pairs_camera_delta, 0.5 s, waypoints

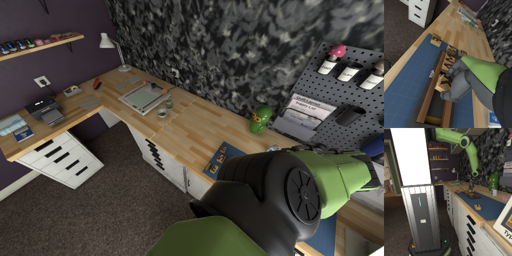R 369 277 819, 5 71 70, -68 -49 55, 35, tips 15 21 124, 23 72 125, 6 71 125, -10 43 56. Base. Head -48 50. Camera 1628, 0 -64 -77

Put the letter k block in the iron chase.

position x=+35 y=+11 z=-16 rotation rx=+5.1 ry=-8.0 rz=-4.5 grip=-15 thumb thumb_x=+1 thumb_y=+15 thumb_z=-3 index index_x=-1 index_y=-8 index_z=-2 middle middle_x=+0 middle_y=-7 middle_z=-2 ring ring_x=+0 ring_y=+0 ring_z=+0 | base forward=+0 left=+0 turn_left=+0.0
